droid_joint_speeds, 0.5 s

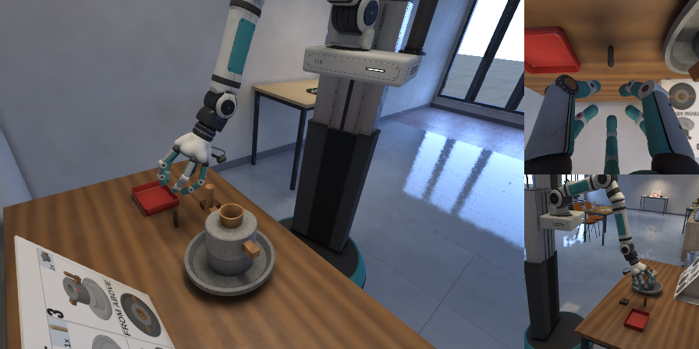R joints 18 62 101 -1 -18 -35, 665 -199 891, 55 -18 -81, 81 35 47, 51, tips 0 -40 147, 30 -10 147, 18 26 147, -17 24 147, -29 -10 147. Torso joints 869. Base. Camera 1055 334 1297, -73 -47 -50, -57 82 7

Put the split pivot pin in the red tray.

[0.01, 0.29, -0.15, 0.00, -0.27, -0.03, 0.83, 0.000, 0.013, 0.000, -0.001, 0.000, 0.000, 0.000, -0.001, 0.000, 0.004, -0.007, 0.000, 0.001, 0.002, 0.000, 0.000, 0.000, 0.000, 0.000]
